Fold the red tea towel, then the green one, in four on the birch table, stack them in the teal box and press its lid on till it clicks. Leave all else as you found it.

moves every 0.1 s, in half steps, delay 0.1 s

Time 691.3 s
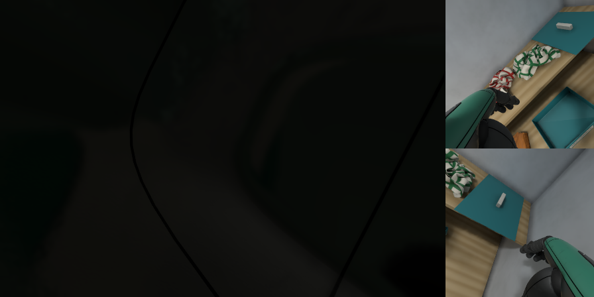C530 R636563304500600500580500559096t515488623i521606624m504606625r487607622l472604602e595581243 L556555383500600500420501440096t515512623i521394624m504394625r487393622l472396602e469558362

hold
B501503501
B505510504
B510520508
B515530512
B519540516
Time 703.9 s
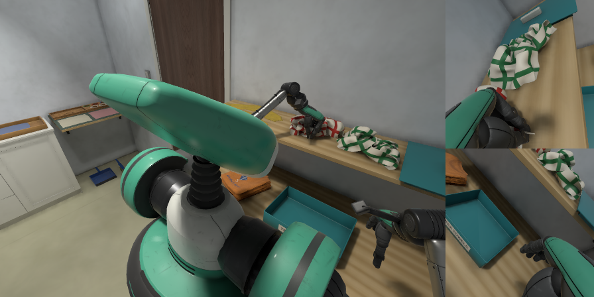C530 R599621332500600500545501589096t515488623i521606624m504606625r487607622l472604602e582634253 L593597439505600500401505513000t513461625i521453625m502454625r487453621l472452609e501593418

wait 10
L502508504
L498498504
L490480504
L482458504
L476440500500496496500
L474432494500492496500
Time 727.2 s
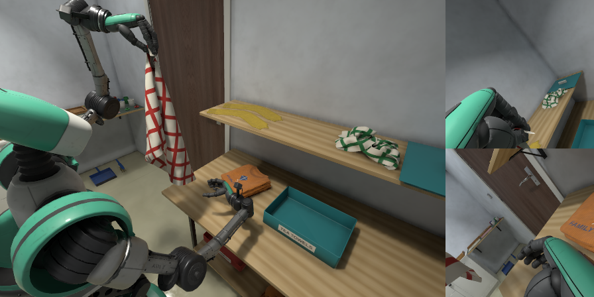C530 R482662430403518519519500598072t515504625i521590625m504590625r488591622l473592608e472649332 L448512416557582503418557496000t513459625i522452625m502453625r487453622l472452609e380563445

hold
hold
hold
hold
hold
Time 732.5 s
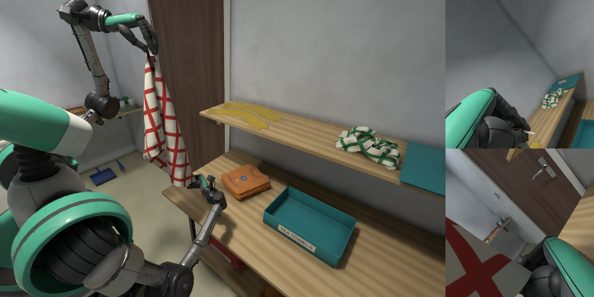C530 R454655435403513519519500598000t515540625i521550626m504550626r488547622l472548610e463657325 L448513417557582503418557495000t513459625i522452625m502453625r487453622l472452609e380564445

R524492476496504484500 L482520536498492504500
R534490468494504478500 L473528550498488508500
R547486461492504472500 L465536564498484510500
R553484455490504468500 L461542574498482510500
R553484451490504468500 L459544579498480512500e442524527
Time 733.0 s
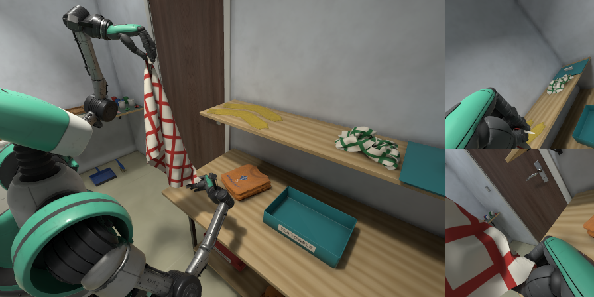C530 R465652426409535522523501597000t515541625i521550626m504550626r488547622l472548610e472653316 L440521432551586508416552484000t513459625i522452625m502453625r487453622l472452609e372570451

R553484451492506468500 L459544579498480512500e428516525
R553484453492506468500 L459542577498482512500e436524521
R553484453492504466500 L459542575498482512500
R553482451490504466500 L461544576498482512500e444520511
R551480451490504468500 L459548573496482512500e434522511
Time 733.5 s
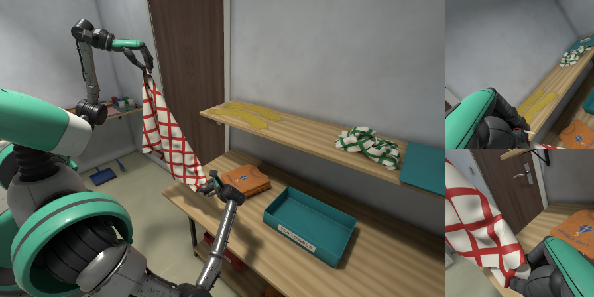C530 R480649413426563522529501596000t515541625i521551626m504550626r488547622l472548610e481646304 L429534453540591514415542468000t514459625i522452625m502453625r487453622l472452609e356576456

R545470449490504468500 L453552565496484512500e442522507
R537456446490502468500 L449554551496488514500e450530505
R529446444490502468500 L445566539494494518500e448534503
R527432442490500470500 L444568529492496518500e426522495
R523426440490500470500 L442572523492498518500e422524491
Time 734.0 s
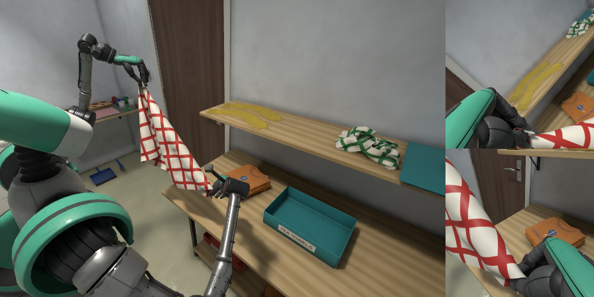C530 R490638398448584517532500595000t515541625i521551626m504550626r488547622l472548610e489635293 L415551467526596512414528458000t514459625i522452625m502453625r487453622l472452609e339584457

R519420442490500470500 L438572517492500518500e428524487
R515428444486498472500 L444582515490500520500
R515424452486498472500 L452576513490500518500
R511432460486500474500 L460586511490500520500
R506434466484502476500 L466590508492500518500
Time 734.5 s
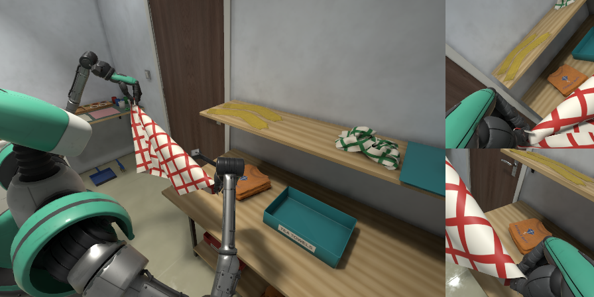C530 R495618384473596508532501595000t515541625i521551626m504550626r488547622l472548610e495620289 L400572470510599504411510456000t514459625i522452625m502453625r487453622l472452609e320592452

R504436470484500476500 L470592504492500518500
R502438474484500476500 L472592502492502518500
R500444478486500478500t502525489e520452520 L476584502494502516500
R500452480488502482500e516450510 L480570504494500512500
R502466484490502488500e510460504 L484550502496500508500
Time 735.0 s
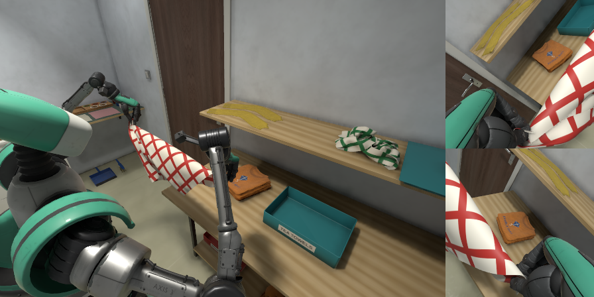C530 R496603377493600495534507594000t515542625i521551626m504549626r488547622l472548610e501608293 L393596471495600498410495457000t514458625i522452625m502453625r487453622l472452609e306593444

R502478490494500492500e506474502 L490532500498500506500
Re502486500 L494514500498500504500
hold
R502498500500500500500
L500500500
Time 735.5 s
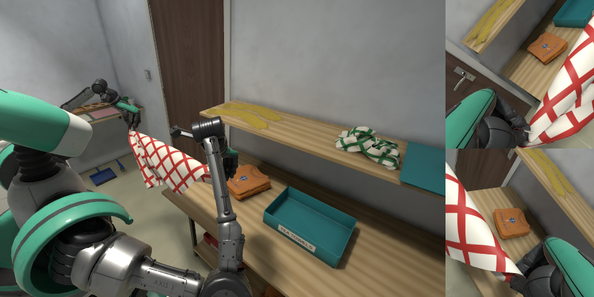C530 R497600376497600492535508593000t515542625i521551626m504549626r488547622l472548610e501604293 L392600471492600496410491457000t514458625i522452625m502453626r487453622l472452609e303592442

hold
hold
hold
R500500500
hold
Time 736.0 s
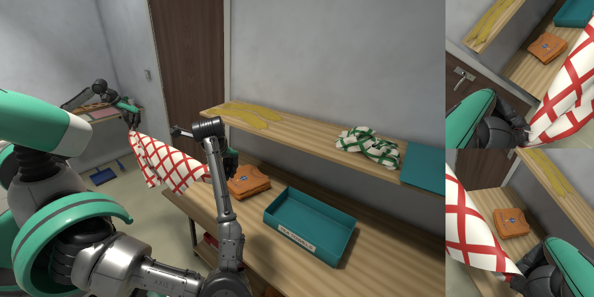C530 R497600376497600492535508593000t515542625i521551626m504549626r488547622l472548610e502604293 L392600471492600496410491457000t514458625i522452625m502453626r487453622l472452609e303592442

hold
hold
hold
hold
hold
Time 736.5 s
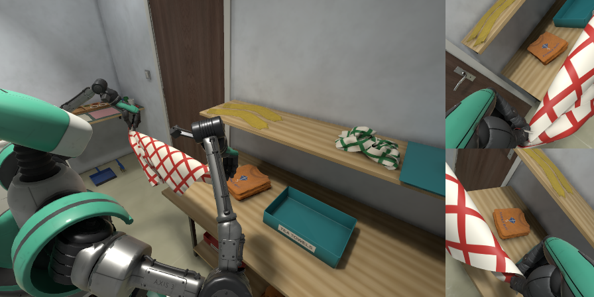C530 R497600376497600492535508593000t515542625i521551626m504549626r488547622l472548610e501604293 L392600471492600496410491457000t514458625i522452625m502453626r487453622l472452609e303592442

hold
hold
hold
hold
hold
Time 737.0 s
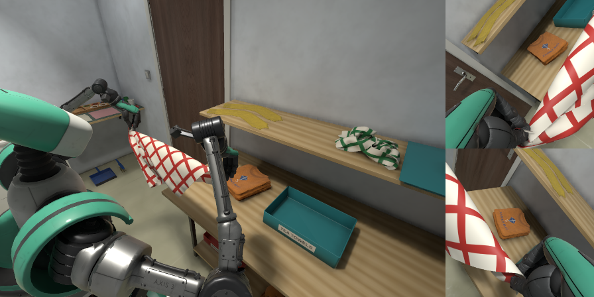C530 R497600376497600492535508593000t515542625i521551626m504549626r488547622l472548610e501604293 L392600471492600496410491457000t514458625i522452625m502453626r487453622l472452609e303592442

hold
hold
hold
hold
hold
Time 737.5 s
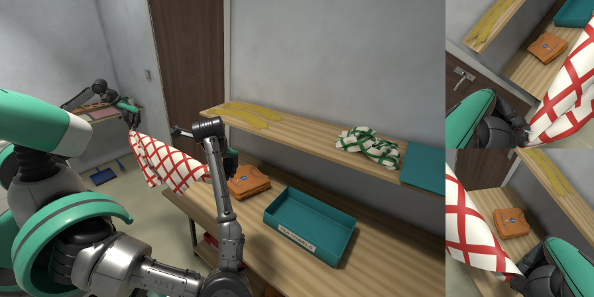C530 R497600376497600492535508593000t515542625i521551626m504549626r488547622l472548610e501604293 L392600471492600496410491457000t514458625i522452625m502453626r487453622l472452609e303592442

hold
hold
hold
hold
hold
hold
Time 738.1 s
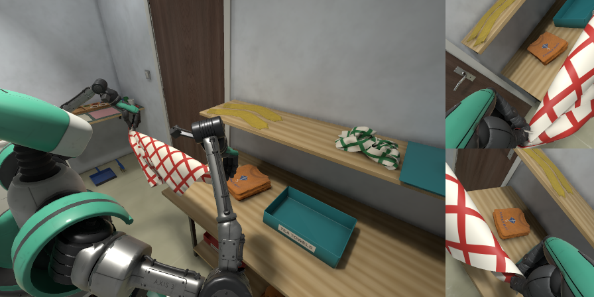C530 R497600376497600492535508593000t515542625i521551626m504549626r488547622l472548610e502604293 L392600471492600496410491457000t514458625i522452625m502453626r487453622l472452609e303592442

hold
hold
hold
R500512498498500500500 L500512500
R498530498 L498528500500500502500
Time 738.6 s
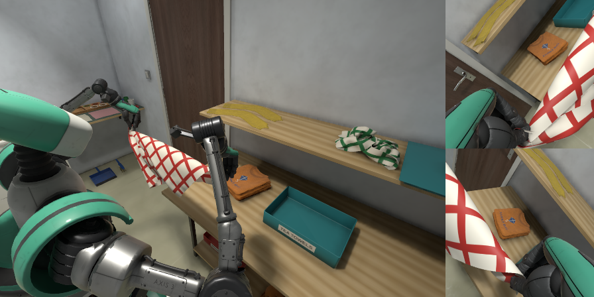C530 R497600376497600492535508593000t515542625i521551626m504549626r488547622l472548610e501604293 L392600471492600496410491457000t514458625i522452625m502453626r487453622l472452609e303591442

R498552498498500502500 L496552498498500504500
R498572496496500502500 L496574496498500504500
R498594496494500502500 L496594496498500504500
R496608496494500502500 L496606496498498506500
R498612496496500502500 L496612498498498506500
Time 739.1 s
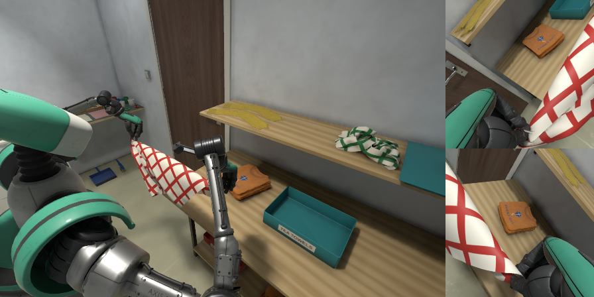C530 R496619375496599488534513593000t515542625i521551626m504549626r488547622l472548610e497607282 L391619470489599494411488457000t514458625i522452625m502453626r487453622l472452609e297587436

R500608500496500502500 L498612500498500504500
R508600510500500500500 L508602510500500500500
R520590522504500498500 L518592522502500498500
R534580534508500496500 L532580536504500492500
R543570547512500496500 L541570549508500488500
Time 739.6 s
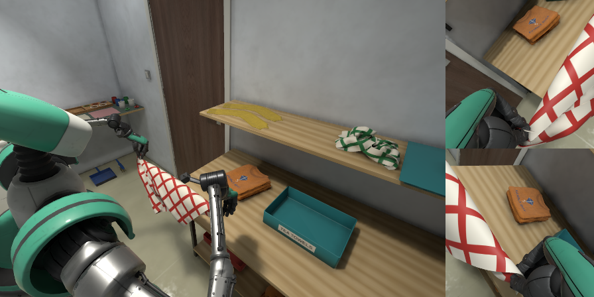C530 R499645378495599488534513593000t515542625i521551626m504549626r488547622l472548610e494612279 L394646473488599493411486457000t514458625i522452625m502453626r487453622l472452609e299592438

R551562555516500494500 L547562557508500486500
R553558557516500492500 L549558559508500486500
R555550559516500492500 L551552561510500484500
R555542561516500492500 L553546561510500484500
R557530561516500494500 L553534563508500486500
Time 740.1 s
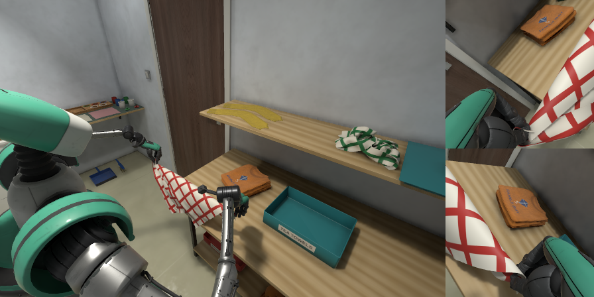C530 R513661393500600500534500594000t515542625i521551626m504549626r488547622l472548610e493624288 L408661488501600500410501457000t514458625i522452625m502453626r487453622l472452609e309607445

R557520561516500494500 L553520563508498488500
R557504563514500494500 L555506563508498488500
R557496563514500494500 L555496565508500488500
R557492563514500494500 L555492565506500488500e564524517
R557492561512500494500 L555494563506500488500e566518515
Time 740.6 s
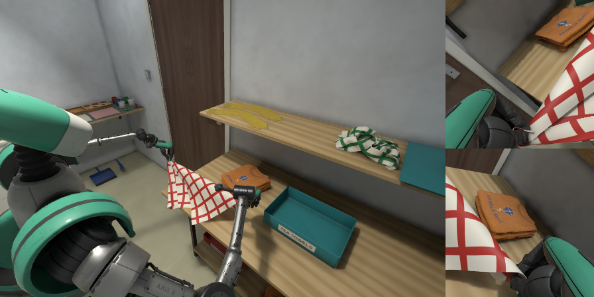C530 R528664410504599512534487593000t515541625i521551626m504549626r488547622l472548610e493630303 L423664505512599505411513457000t514458625i522452625m502453626r487453622l472452609e325618449

R555498559512502494500 L553502561508498490500
R551510555510502494500 L549512557506498490500
R547522551508500494500 L543522553506500492500
R543530547508500496500 L539530549506500492500
R536534538508500496500 L535534540
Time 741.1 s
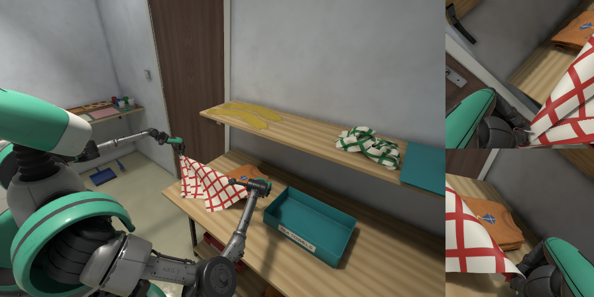C530 R541667425507598520533478592000t515541625i521551626m504549626r488547622l472548610e492631320 L436667520520598509412522458000t514458625i522452625m502453626r487453622l472452609e344622451

R530530530 L528532534504498496500
R522522522504500498500 L520522524504498496500
R514512514504502498500 L512514514
R506506506 L506506508
R502500502
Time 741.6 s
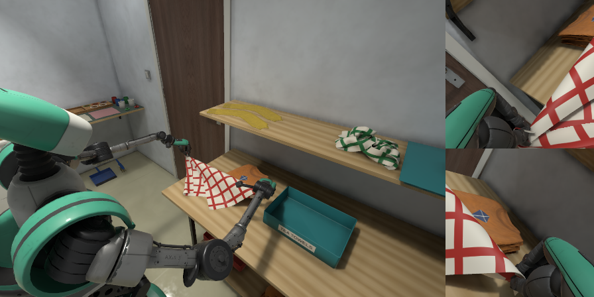C530 R548674432509597524534475591000t515541625i521551626m504549626r488547622l472548610e491631327 L443674527523597510413525458000t514458625i522452625m502453626r487453622l472452609e355624451

L498498500502500500500
hold
L498500500
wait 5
Rt502524489l500501500
Rt501514494i500494497m500501498r499507501l498506501
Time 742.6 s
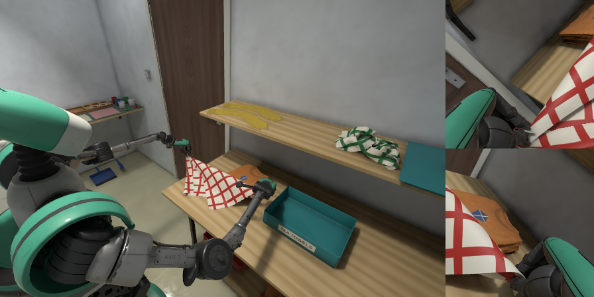C530 R548674432509597524534474591000t515541625i521551626m504549626r488547622l472549609e491631328 L443674527523597511413526458000t514458625i522452625m502453626r487453622l472452609e355624451

Rt500491499i501516502m500513500r499519502l497519502
Rt499474500i500526500m500529500r499528501l500531500
Rt499468501i499524500r500528500
Ri499515498m500515499r501516498
Rt500490500i500509499m500508500r501508498l502508499
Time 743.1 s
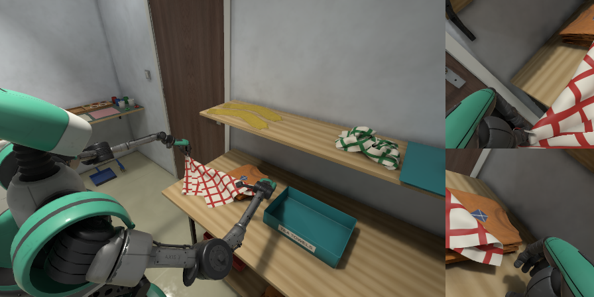C530 R548674432509597524534474591048t515514625i521577626m504577626r487580623l471580610e491631328 L442674527523597511413526458000t514458625i522452625m502453626r487453622l472452609e355624451

Rl501504499
Ri500503500m500504500
hold
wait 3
R498494498
R496488496
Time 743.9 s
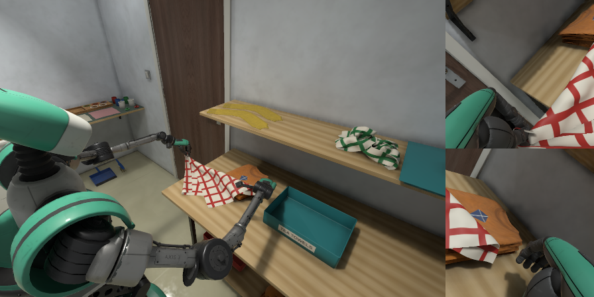C530 R548673432509597524534474591056t515511625i521582626m504582625r487582622l472584609e491631327 L443674527523597511413526458000t514458625i522452625m502453626r487453622l472452609e355624451

R488484496
R472480498498498502500
R450480501494498502500
R430482507492498502500
R412488513490496504500
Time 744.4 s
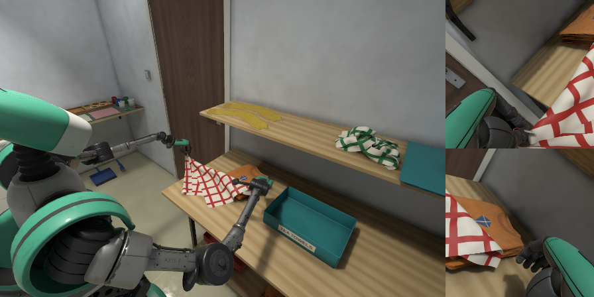C530 R540669432508597522533477591056t515511625i521582626m504582625r487582622l472584609e491632323 L443674527523597511413526458000t514458625i522452625m502453626r487453622l472452609e355624451

R400492519488496504500
R396494521488496504500e496506510
R394494521488496504500
R394494521488496506500
R394496521488496506500
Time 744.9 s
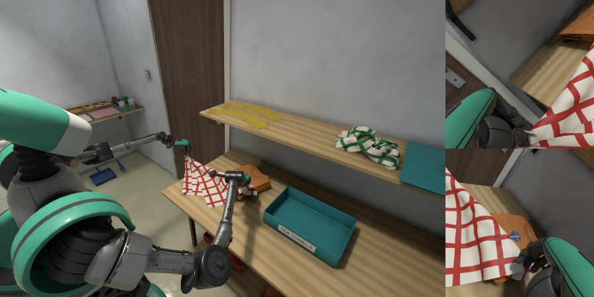C530 R512667436505599512531487594056t515511625i521582626m504582625r488582622l472584609e489635326 L443674527523597511413526458000t514458625i522452625m502453625r487453622l472452609e355624451

R402500519488496504500
R410506515490496504500
R430522507492498502500
R448540499494498502500
R470548492
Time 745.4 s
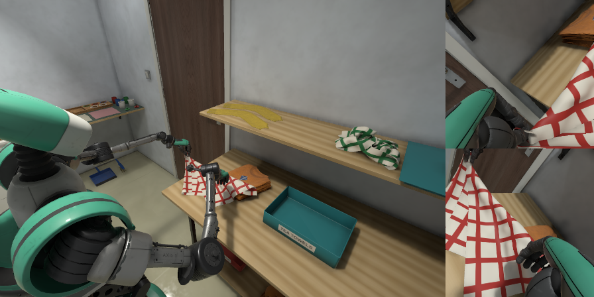C530 R489670440502600503529497596056t515511625i521582626m504582625r488582622l472584609e484639331 L442674527523597511413526458000t514458625i522452625m502453625r487453622l472452609e355624451

R486550488
R496542490
R496528492
R498512496
hold
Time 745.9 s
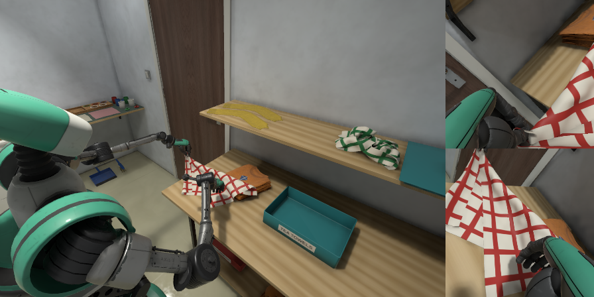C530 R486681437501600502528498596056t515511625i521582626m504582625r488582622l472584609e482642328 L443674527523597511413526458000t514458625i522452625m502453625r487453622l472452609e355624451

hold
R500500500
hold
R500506504500504500500
R500512508500508500500
R500524514500510500500
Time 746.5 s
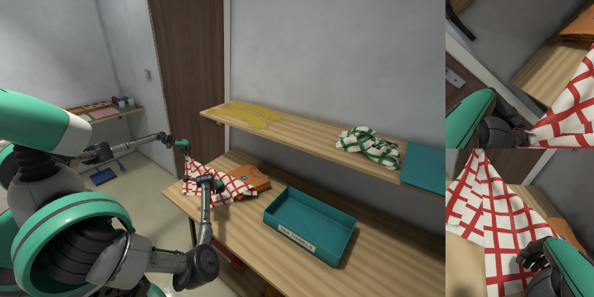C530 R486682438501600502531498595056t515511625i521582626m504582625r488582622l472584609e481642329 L443674527523597511413526458000t514458625i522452625m502453625r487453622l472452609e355624451

R500532518500514500500
R498538518500514500500
R500538514500512500500
R500532508500508500500
R500526504
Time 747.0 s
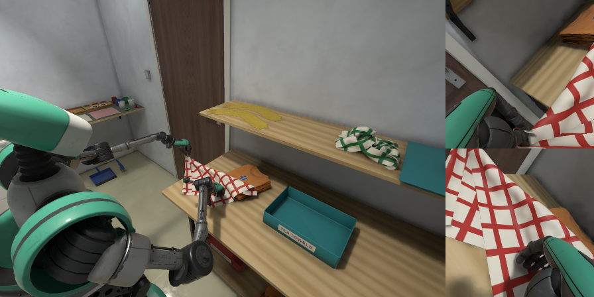C530 R486692442500600502540498591056t515511625i521582626m504582625r488582622l472584609e477645334 L443674527523597511413526458000t514458625i522452625m502453625r487453622l472452609e355624451

R500518500
R500512498
R500514498t500502500
Rt501502499
hold
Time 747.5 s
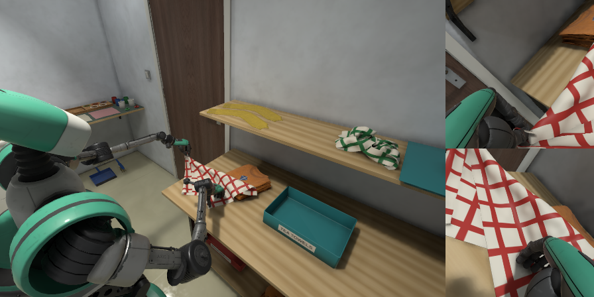C530 R486693443500600501541499591057t514510624i521582626m504582625r488582622l472584609e476645335 L442674527523597511413526458000t514458625i522452625m502453625r487453622l472452609e355624451

hold
Rt501503500
Rt501505501i500497500m500497500r500497500l500496500
Rt501506501i500495500m500495500r500495500l500494500
Rr500495500l500494500
Ri500495500m500495500r500495500l500494500
Ri500495500m500495500r500495500l500494500
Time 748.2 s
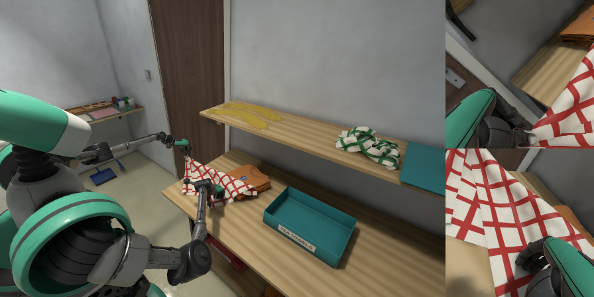C530 R486693442500600501541499591051t514511624i521577626m504577625r488577622l472577609e476645335 L442674527523597511413526458000t514458625i522452625m502453625r487453622l472452609e355624451

Ri500495500m500495500r500495500l500494500
Rt501501500i500494500m500495500r500495500l500494500
Ri500494500m500495500r500495500l500495500
Ri500494500m500495500r500495500l500495500
Ri500494500m500495500r500495500l500495500
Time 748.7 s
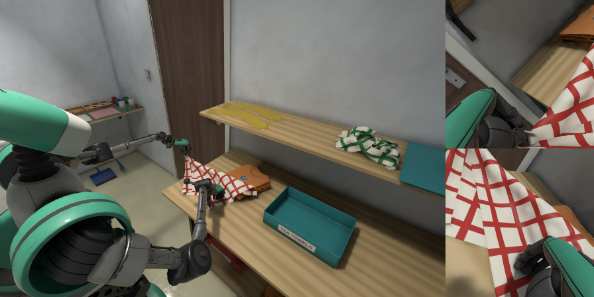C530 R486693443500600501541499591043t514510624i521568626m504569625r488569622l472568609e476645335 L442674527523597511413526458000t514458625i522452625m502453625r487453622l472452609e355624451

Ri500494500m500495500r500495500l500495500
Ri500494500m500495500r500495500l500495500
Ri500494500m500495500r500495500l500495500
Ri500493499m500495500r500495500l501495500
Ri500493499m500495500r500495500l501495500
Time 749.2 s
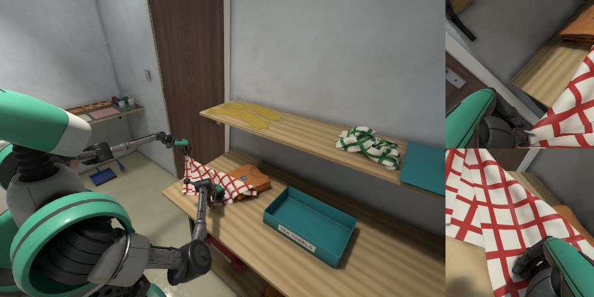C530 R486693443500600502541498591035t514510624i521560626m504561625r488561622l472560609e476645335 L442674527523597511413526458000t514458625i522452625m502453625r487453622l472452609e355624451

Ri500494500m500495500r500495500l500495500
Ri500496500m500495500r500495500l500495500
Ri500495500m500495500r500495500l500495500
Ri500494499m500495500r500495500l500495500
Ri500495499m500495500r500495500l500495500
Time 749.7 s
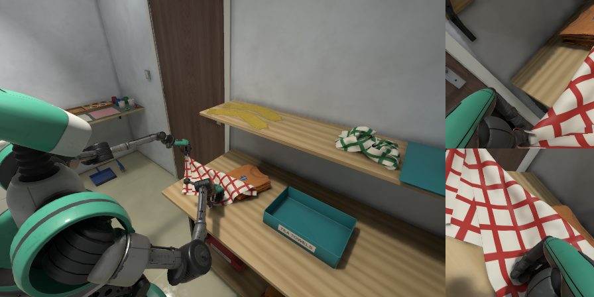C530 R486693443500600501541499591027t515510624i521551626m504554625r488553622l472552609e476645335 L442674527523597511413526458000t514458625i522452625m502453625r487453622l472452609e355624451

Ri500495499m500495500r500495500
Rm500495500r500495500
Rt501517499m500498499
Rt502530495i499492496m501496497
Rt503541490i498486493m501492496
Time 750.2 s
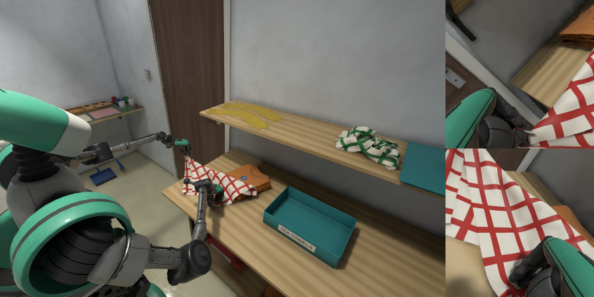C530 R486693442500600501541499591010t515521624i521545624m504547624r487547622l472549609e476645334 L442674527523597511413526458000t514458625i522452625m502453625r487453622l472452609e355624451

Rt503535490i498486493m501491497
hold
Rt503525491m500495497
Rt503526490
Rt503527490
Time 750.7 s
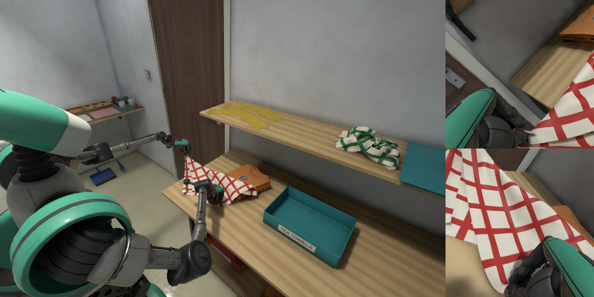C530 R486693443501600502541498591000t515532623i520544623m505544624r487547622l472549609e476645334 L442674527523597511413526458000t514458625i522452625m502453625r487453622l472452609e355624451

hold
hold
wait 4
Rm500494497
hold
hold
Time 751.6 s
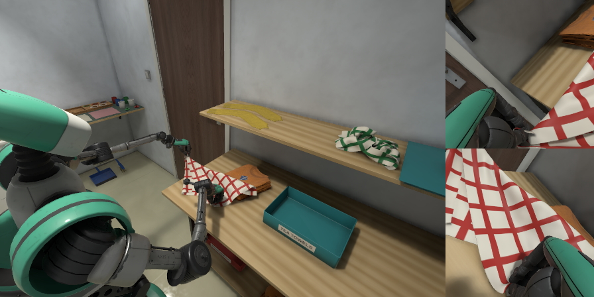C530 R486693442501600502541498591000t515533623i521545624m504543623r487547622l472549609e476645334 L442674527523597511413526458000t514458625i522452625m502453625r487453622l472452609e355624451

hold
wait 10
R500506498m501496498 L504494496t505468484
R500502498 L508488490
R502492498t503525490 L512476480t505469485i497517492
R500480498i498487493m501497498e510490500 L516464470498500502500
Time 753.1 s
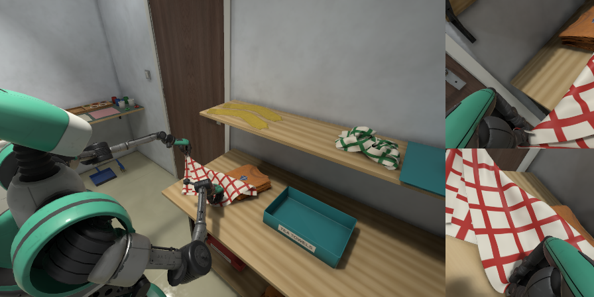C530 R486693442501600502541498591000t515533623i521545624m504542623r487547622l472549609e476645334 L444671525523597511413526458000t514458625i522452625m502453625r487453622l472452609e353624451

R500470500 L518454462
R500466500498500500500 L523448456498500502500
R500464500 L523446454498500504500
R500464500i497486493 L525444454498502504500
R502462496 L521446456498502504500t505470485e492478510
